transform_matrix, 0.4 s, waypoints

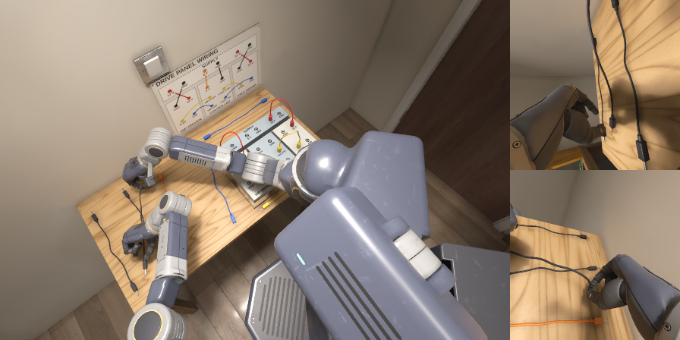R 625 -252 62, -1 7 -100, 97 25 1, 0, tips 15 37 124, 16 59 126, 7 45 63, -10 43 56, -22 42 51. L 557 -36 53, 3 65 -76, -100 5 0, 10, tips 15 -29 124, 16 -65 126, 6 -44 74, -10 -40 66, -22 -39 60. Base. Camera 154 71 957, 11 -44 -89, -98 -18 -3
right matrix: -0.252 0.968 -0.010 0.625 0.965 0.252 0.072 -0.252 0.072 0.009 -0.997 0.062; gripper: 0.000; thumb: 0.015 0.037 0.124; index: 0.016 0.059 0.126; middle: 0.007 0.045 0.063; ring: -0.010 0.043 0.056; little: -0.022 0.042 0.051
left matrix: -0.041 -0.999 0.035 0.557 -0.761 0.054 0.647 -0.036 -0.648 0.000 -0.762 0.053; gripper: 0.010; thumb: 0.015 -0.029 0.124; index: 0.016 -0.065 0.126; middle: 0.006 -0.044 0.074; ring: -0.010 -0.040 0.066; little: -0.022 -0.039 0.060
base: 0.000 0.000 0.000

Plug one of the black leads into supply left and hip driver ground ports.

right matrix: -0.100 0.995 -0.030 0.586 0.939 0.104 0.327 -0.259 0.328 0.004 -0.945 0.060; thumb: 0.016 0.045 0.122; index: 0.017 0.051 0.123; little: -0.021 0.042 0.051
left matrix: -0.041 -0.999 0.036 0.556 -0.762 0.054 0.645 -0.037 -0.646 -0.001 -0.763 0.054; index: 0.015 -0.065 0.125; little: -0.021 -0.039 0.060
